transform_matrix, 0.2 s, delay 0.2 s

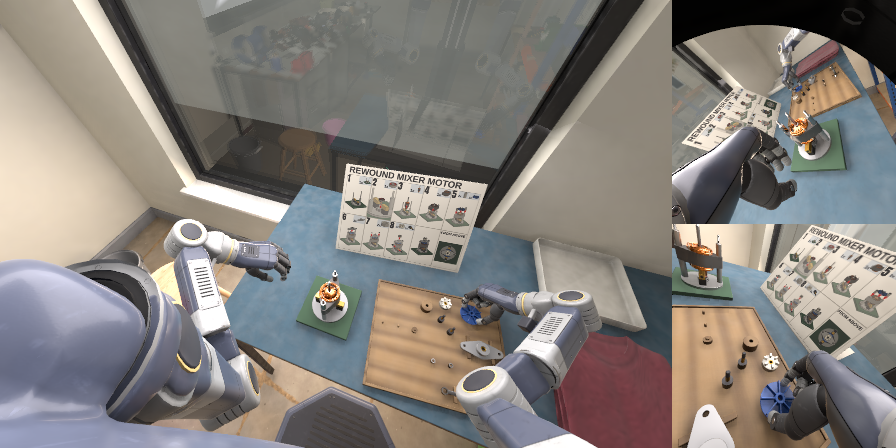R 490 -252 38, -19 17 -97, 67 74 0, 23, tips 15 20 125, 16 73 126, 6 44 73, -10 40 65, -21 39 59. L 350 285 154, 10 -18 -98, -46 87 -21, 19, tips 15 -30 125, 21 -64 125, 4 -65 126, -12 -65 122, -28 -67 109. Base. Camera 105 26 765, 60 22 -77, 34 -94 0
right matrix: -0.717 0.670 -0.190 0.490 0.648 0.742 0.172 -0.252 0.256 0.000 -0.967 0.038; gripper: 0.023; thumb: 0.015 0.020 0.125; index: 0.016 0.073 0.126; middle: 0.006 0.044 0.073; ring: -0.010 0.040 0.065; little: -0.021 0.039 0.059
left matrix: -0.884 -0.457 0.101 0.350 -0.467 0.866 -0.179 0.285 -0.005 -0.205 -0.979 0.154; gripper: 0.019; thumb: 0.015 -0.030 0.125; index: 0.021 -0.064 0.125; middle: 0.004 -0.065 0.126; ring: -0.012 -0.065 0.122; little: -0.028 -0.067 0.109
base: 0.000 0.000 0.000

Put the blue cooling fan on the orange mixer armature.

right matrix: -0.792 0.573 -0.213 0.480 0.552 0.820 0.153 -0.215 0.262 0.004 -0.965 0.070; gripper: 0.008; thumb: 0.015 0.024 0.124; index: 0.015 0.068 0.125; middle: 0.006 0.044 0.069; ring: -0.010 0.041 0.061; little: -0.021 0.039 0.056
left middle: 0.004 -0.064 0.126; ring: -0.012 -0.066 0.122; little: -0.027 -0.067 0.109
